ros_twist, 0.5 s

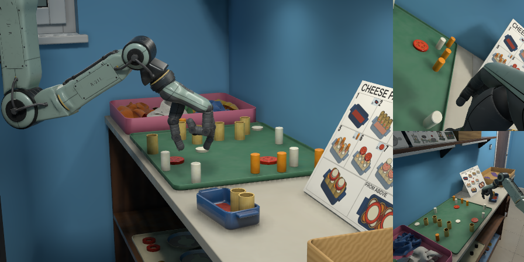R 347 -334 113, 0 -1 -100, 76 -66 1, 28, tips 20 24 148, 20 88 150, 8 52 89, -13 48 79. Base. Camera -686 -1455 501, 66 71 -23, 73 -68 -2

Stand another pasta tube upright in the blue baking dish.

twist: {linear: {x: 0.066, y: 0.191, z: -0.007}, angular: {x: 0.01, y: 0.00, z: 0.07}}
gripper: {position: 0.028}
thumb: {thumb_x: 0.000, thumb_y: 0.000, thumb_z: 0.000}
index: {index_x: 0.000, index_y: 0.000, index_z: 0.000}
middle: {middle_x: 0.000, middle_y: 0.000, middle_z: 0.000}
ring: {ring_x: 0.000, ring_y: 0.000, ring_z: 0.000}
cmd_vel: {linear: {x: 0.000, y: 0.000}, angular: {z: 0.000}}
